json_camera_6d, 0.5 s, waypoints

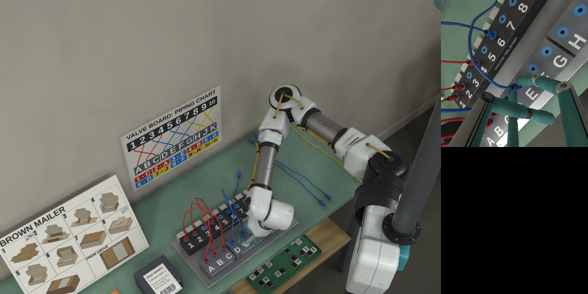R 75 293 1727, -32 33 89, 61 79 -7, 38, tips 0 54 154, 10 2 200, -11 3 200. Base. Camera 1565, -2 -67 -74
{"arm": {"position": [0.075, 0.293, 1.727], "rotation": [0.722, -0.520, 0.457, 0.612, 0.787, -0.072], "gripper": 0.038, "thumb": [0.000, 0.054, 0.154], "index": [0.010, 0.002, 0.200], "middle": [-0.011, 0.003, 0.200]}, "base": [0.000, 0.000, 0.000]}

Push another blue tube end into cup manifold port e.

{"arm": {"position": [0.073, 0.294, 1.728], "rotation": [0.721, -0.518, 0.461, 0.610, 0.790, -0.066], "gripper": 0.023, "thumb": [0.000, 0.054, 0.154], "index": [0.002, 0.001, 0.197], "middle": [-0.003, 0.002, 0.198]}, "base": [0.000, 0.000, 0.000]}
